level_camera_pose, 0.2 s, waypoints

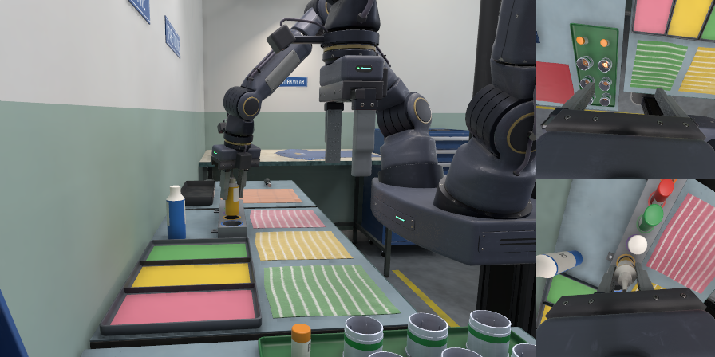R -89 195 963, -13 98 17, 81 1 59, 33. L 99 58 503, 0 100 0, -11 0 99, 110. Base. Camera 291, 0 16 99, 100 0 0
R478549491487598517581501559033 L525514376500600500489500599110 B500500500

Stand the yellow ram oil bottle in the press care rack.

R478551490487598517581501559030
